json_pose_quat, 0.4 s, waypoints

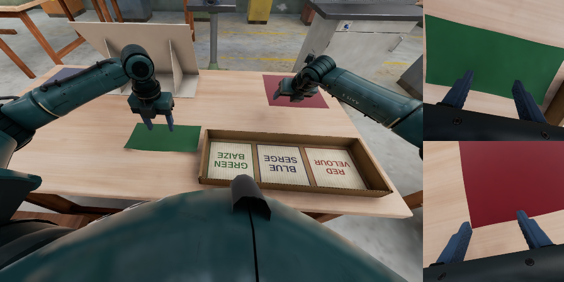R 673 -185 52, 57 5 -82, 9 -100 0, 70. L 429 240 61, 0 0 -100, 10 -100 0, 60. Base. Head 10 52. Camera 103 13 444, 61 11 -79, 17 -98 0
{"right": {"position": [0.673, -0.185, 0.052], "rotation": [0.013, -0.953, -0.041, -0.300], "gripper": 0.070}, "left": {"position": [0.429, 0.240, 0.061], "rotation": [0.000, 0.999, 0.050, 0.000], "gripper": 0.060}, "base": [0.000, 0.000, 0.000], "head": [0.175, 0.907]}

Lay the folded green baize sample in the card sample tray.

{"left": {"position": [0.431, 0.241, 0.013], "rotation": [0.001, 0.999, 0.054, -0.004]}, "head": [0.173, 0.907]}
